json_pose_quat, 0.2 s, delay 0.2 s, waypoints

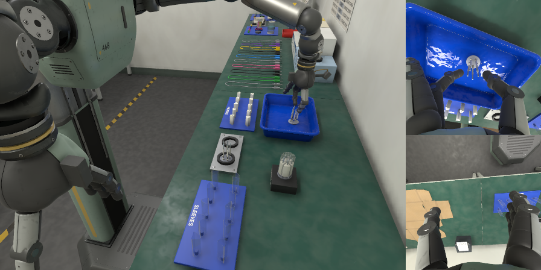R 333 -512 269, 0 0 -100, 0 100 0, 126, tips 0 -75 145, 23 74 147, 0 74 147, -23 74 147. L 688 254 80, 0 0 -100, 25 -97 0, 36, tips 0 27 145, 23 -99 132, 0 -26 146, -23 -99 132. Base. Camera 560 -671 568, -21 79 -58, 97 24 -3
{"right": {"position": [0.333, -0.512, 0.269], "rotation": [0.001, 0.000, -1.000, -0.001], "gripper": 0.126, "thumb": [0.000, -0.075, 0.145], "index": [0.023, 0.074, 0.147], "middle": [0.000, 0.074, 0.147], "ring": [-0.023, 0.074, 0.147]}, "left": {"position": [0.688, 0.254, 0.080], "rotation": [0.001, -0.992, -0.125, 0.001], "gripper": 0.036, "thumb": [0.000, 0.027, 0.145], "index": [0.023, -0.099, 0.132], "middle": [0.000, -0.026, 0.146], "ring": [-0.023, -0.099, 0.132]}, "base": [0.000, 0.000, 0.000]}

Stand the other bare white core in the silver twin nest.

{"right": {"rotation": [0.001, 0.000, -1.000, 0.000]}, "left": {"position": [0.690, 0.253, 0.067], "rotation": [0.001, -0.992, -0.125, 0.000], "thumb": [0.000, 0.028, 0.145], "index": [0.023, -0.103, 0.128], "middle": [0.000, -0.028, 0.146], "ring": [-0.023, -0.103, 0.128]}}
